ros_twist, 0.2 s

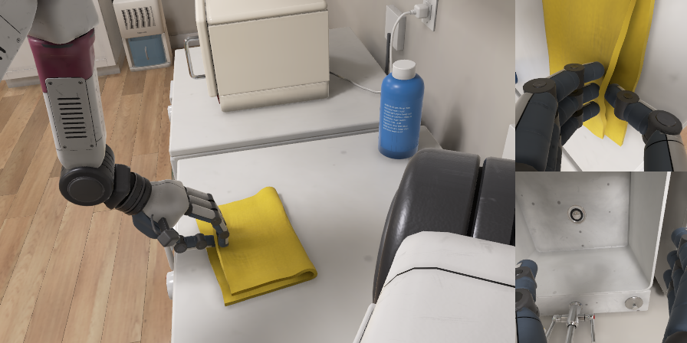R 507 22 547, 0 0 -100, 0 100 0, 126, tips 0 -75 145, 23 74 147, 0 74 147, -23 74 147. L 372 548 340, 65 13 -75, -74 -15 -66, 2, tips 0 12 145, 23 -7 146, 0 -8 147, -23 -7 146. Camera 430 -73 901, 3 81 -58, 99 -11 -9

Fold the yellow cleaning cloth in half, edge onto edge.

right_twist: {linear: {x: 0.000, y: 0.001, z: 0.000}, angular: {x: 0.00, y: 0.00, z: 0.00}}
right_gripper: {position: 0.126}
right_thumb: {thumb_x: 0.000, thumb_y: 0.000, thumb_z: 0.000}
right_index: {index_x: 0.000, index_y: 0.000, index_z: 0.000}
right_middle: {middle_x: 0.000, middle_y: 0.000, middle_z: 0.000}
right_ring: {ring_x: 0.000, ring_y: 0.000, ring_z: 0.000}
left_twist: {linear: {x: -0.009, y: -0.003, z: -0.001}, angular: {x: 0.00, y: 0.00, z: 0.00}}
left_gripper: {position: 0.000}
left_thumb: {thumb_x: 0.000, thumb_y: 0.000, thumb_z: 0.000}
left_index: {index_x: 0.000, index_y: 0.000, index_z: 0.000}
left_middle: {middle_x: 0.000, middle_y: 0.000, middle_z: 0.000}
left_ring: {ring_x: 0.000, ring_y: 0.000, ring_z: 0.000}
